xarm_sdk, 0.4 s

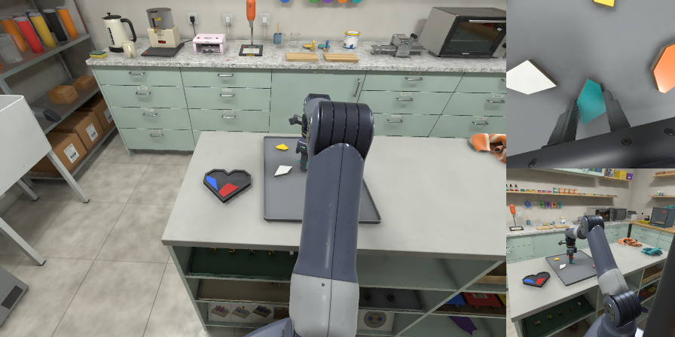R 572 -279 24, 0 0 -100, 58 -82 0, 36. Base. Head -20 42. Camera 20 124 591, 70 -25 -67, -34 -94 0
arm.set_servo_cartesian([572.4, -278.6, 24.1, -179.9, -0.1, 35.2])
arm.set_gripper_position(278)
base.move(0.0, 0.0, 0.0)
head.move(-20.0, 41.9)

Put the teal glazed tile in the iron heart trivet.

arm.set_servo_cartesian([572.3, -278.3, 49.0, -180.0, -0.2, 35.2])
arm.set_gripper_position(192)
base.move(0.1, -0.3, 0.0)
head.move(-20.2, 41.9)
